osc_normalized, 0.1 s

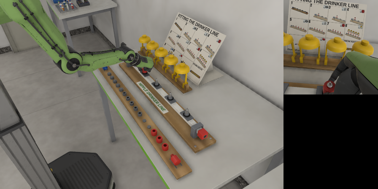R 588 -95 101, 19 40 -90, 90 -44 0, 11, tips 15 28 124, 15 64 126, 7 45 63, -10 43 55. Base. Camera -48 -939 786, 45 63 -63, 78 -62 -7

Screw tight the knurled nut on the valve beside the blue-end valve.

[0.002, 0.001, 0.002, 0.011, -0.004, -0.012, 1.00, 0.000, 0.000, 0.000, 0.000, 0.000, 0.000, 0.000, 0.000, 0.000, 0.000, 0.000, 0.000, 0.000, 0.000, 0.000]
